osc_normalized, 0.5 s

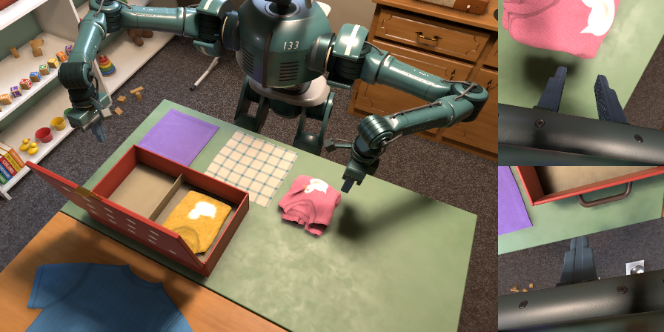R 503 -358 152, 6 1 -100, 100 -6 6, 0. L 352 321 106, 0 -10 -100, -100 2 0, 37. Base. Camera 995 317 946, -56 -25 -79, -39 92 -1

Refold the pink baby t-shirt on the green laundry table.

[0.000, 0.000, 0.000, 0.000, 0.000, 0.000, 0.99, 0.143, 0.099, 0.029, -0.070, 0.005, 0.000, 0.33, 0.000, 0.000, 0.000]
